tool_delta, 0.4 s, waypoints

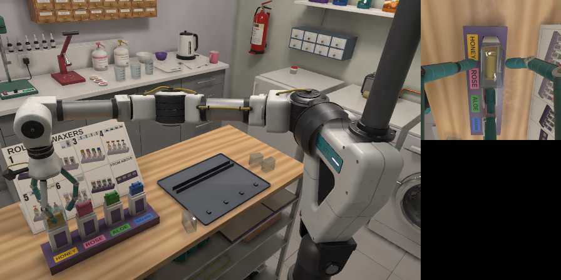R -406 643 664, 0 100 1, -17 -1 99, 50, tips 0 -31 200, 27 16 200, -27 15 200. Base. Camera 811, 3 49 87, 100 -6 0

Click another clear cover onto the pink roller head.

R467520459500501502502t500500500i501501500m500501500 B500500500
